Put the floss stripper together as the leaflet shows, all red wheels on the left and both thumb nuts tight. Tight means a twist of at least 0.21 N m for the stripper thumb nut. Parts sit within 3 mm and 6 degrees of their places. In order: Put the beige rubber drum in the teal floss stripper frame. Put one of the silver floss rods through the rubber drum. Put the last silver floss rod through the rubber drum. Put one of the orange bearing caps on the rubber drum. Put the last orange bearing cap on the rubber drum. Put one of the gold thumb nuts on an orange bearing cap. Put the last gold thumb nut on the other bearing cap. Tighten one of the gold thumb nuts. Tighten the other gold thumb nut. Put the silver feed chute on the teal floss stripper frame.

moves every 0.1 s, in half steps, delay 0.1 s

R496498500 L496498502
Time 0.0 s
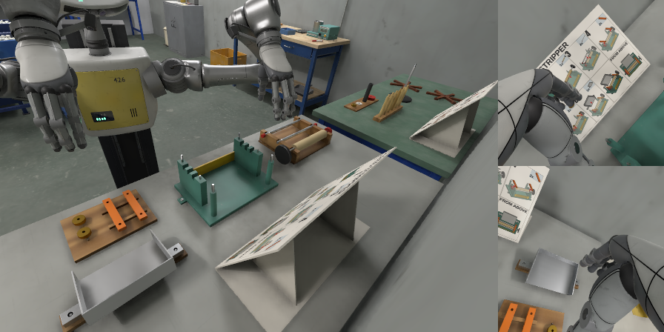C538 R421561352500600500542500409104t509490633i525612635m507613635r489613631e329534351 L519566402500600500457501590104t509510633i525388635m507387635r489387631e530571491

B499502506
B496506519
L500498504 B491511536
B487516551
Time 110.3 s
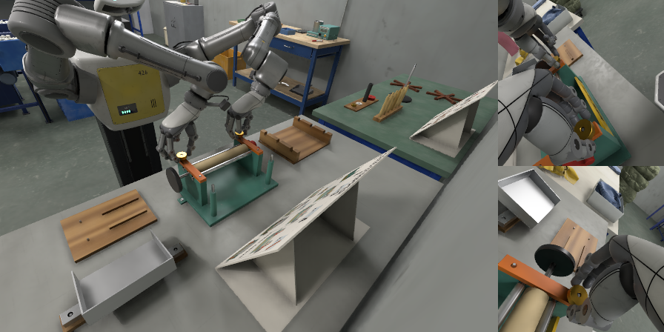C538 R459603390500600501427500431029t515528634i526569636m507578635r489543571e402521384 L500603425500600501572499569026t515473635i525429636m507432636r489456571e519528523

R496498500498422500500t502519495i499491497m500492498r500500497e464478488 L496498499498424498500i500505500e442414507
R496498499498448498500t501518495r500500497 L494498501498450498500t500496500i500501500
R496496499500480498500t501518495i498489497m500496499r500500497 L492496503t501489498i499503499m499505499r500500499
Rt501518494r500500497 Lt502482496i499506498m499508497r500500497
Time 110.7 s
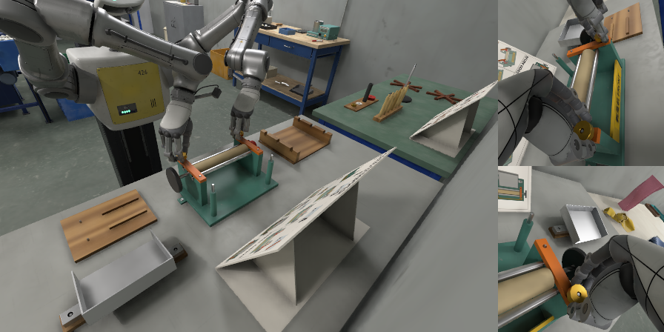C538 R459603391500600499474499403022t515531634i526568635m507571633r489544568e395516382 L499603425499600500525500597025t515474635i526434636m507431635r489456571e508513528

Rt501518494r500500497 Lt502480494i499508497m499511496
R496498499500502498500t501518495r500501497 Lt501482494r500500497
R496498499500526498500t501517495r500501497 L498500500500526498500t501481495i498509497m500512495r500500497
R496498499500556500500t501518495r500501497 L498500500500556498500t501481495r500500497
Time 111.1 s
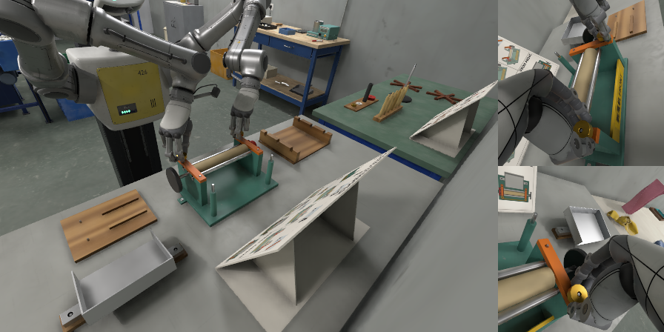C538 R459603391500600499475499403022t515531634i526568635m507571633r489544564e395516382 L499603426500600500524500597021t515471634i526436635m506431636r489456568e508512528

R498500498500574500500t501518495r500501498 L498498502500574502500t501480495i499507498r500500497e557584485
R496500499500592500500t501518495e540528511 L498498500502592502500t501480495r500499497
R496498499500606500500t501518495r500502499 L498500498500608500500t501481495i498509497r500499497
R496500499500614500500t501518495 L498500498500614502500t501481494i498508497r500499497e529554406
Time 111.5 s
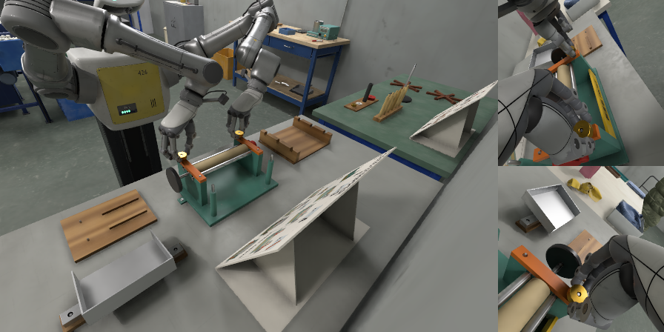C538 R459603391500600499430499429022t515531634i526568635m507570633r489545561e402520384 L499603426501600500570499572021t515471634i526436635m507432635r489456564e519528525

R494500499500616500500t501518495 L498500496502616502500t501481494
R494500499502618500500t501517494 L495500495502618500500t501481494r500499498e502534385
R494500499502618498500t501518494e485534464 L495498495502618500500t501481495
R494500499500616498500t501517495 L493498495502618500500t501481495r500498499
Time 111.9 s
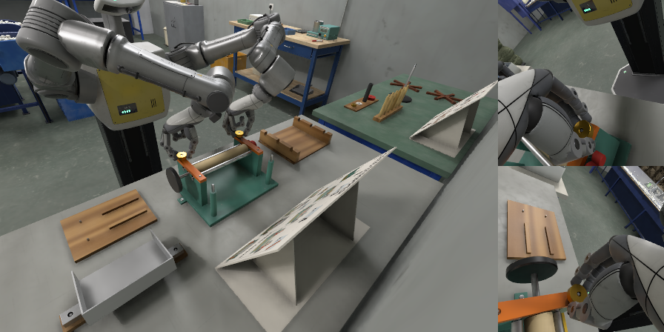C538 R460603390499600499400499507021t515532634i526569636m507570633r489547560e405529380 L499603427500600499600500494021t515471634i526435635m507432635r489455561e523537506

R494500501502616500500t500515496i498491497 L493498495502618500500t501484496i499507498m499510497r500499500e480518404
R494500501502616498500t500506499i499496499m500499500 L491498495502616500500t500493498i499503499m500504498
R494498501502612498500t500500499i500501500m500501500e428492459 L489498495502610498500t500501500i499500500m501500500r500501500e476502434
R496498500502540498500t500499500 L489498495502540498500i499500500m500499500r500501500e484492468
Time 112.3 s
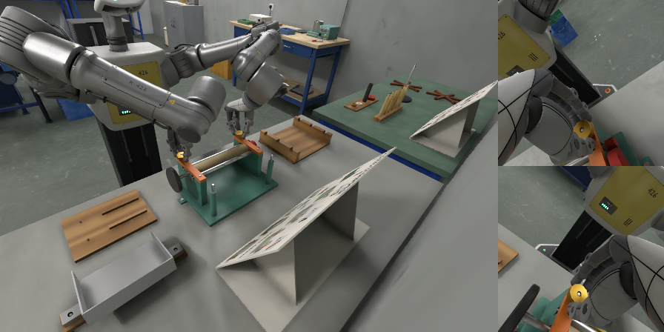C538 R459603389499600499440500580022t515531634i526569635m507570633r489547560e395531371 L500603427499600500560500420021t515471634i526435635m507432636r489453560e520541488

R496498500502448498500i500501500m500501500 L492498497502448498500i500501500e499492508
R500500502502398500500i500501500m500501500 L500500500500398500500t500501500i500502499m500498500e513494541
R504498503500386502500t500499500i500503500m500502500 L504498501500386500500t500502500i500500499m500497500
R500498504498384500500t499495500i500507500m500507501r500499502 L500498502500384500500t499505500i499495499m500493500r500501502e518488578
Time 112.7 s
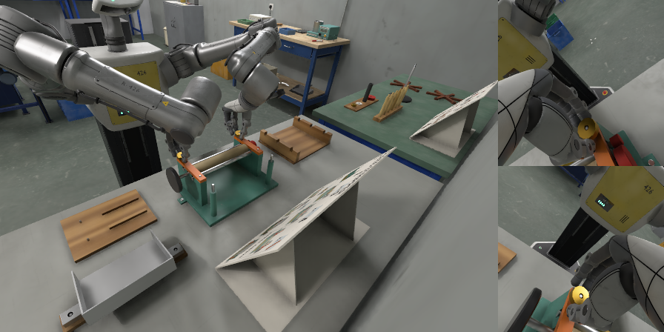C538 R458603389500600500428500569026t515529634i526570636m507572634r489547560e398531373 L498603426500600500572500431026t515473634i526431636m507430636r489454560e519539489

R497498504498384500500t500501500i499498500m500503502r500497511 L496496502498384500500t500498500i499500500m499502500r500502511
R494496503498384500500t501505500i499494500m500498502r500497511e523472541 L494494503498382500500t501494500i499499500m500506500e506476600
R496496502498384500500t501506500i500494500m500496501 L496498502498382500500i500499500m500506500
R496496500498384500500t500501500i500495500m500495500 L498498502498384500500t500499500m500505500e486462595
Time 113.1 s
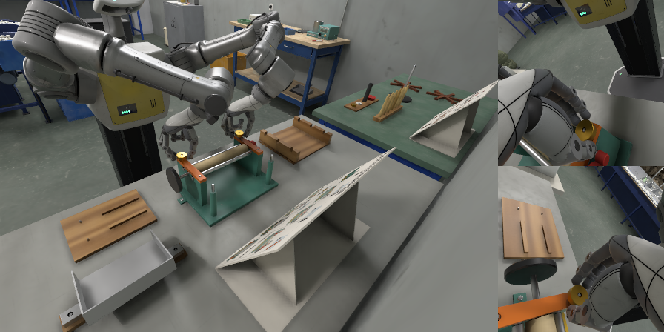C538 R459603390500600501401500489028t515529634i525570636m507576636r489544569e405527381 L499603426500600501599500511028t515474634i526430635m507430636r489457569e522534509

R496496500498384500500i500499500m500494500 L496498500498384500500m500506499
R494496501498398500500t500499500m500494500e470466502 L494496501496398499500t501493499i500502500m500504499e463440561
R496496500498414498500m500494500 L494496501496416499500t501485497i499506499m499507497r500500497
R498498500500426498500i500499499m500494499 L496498500498426498500t502478494i499509498m499509495e436410502
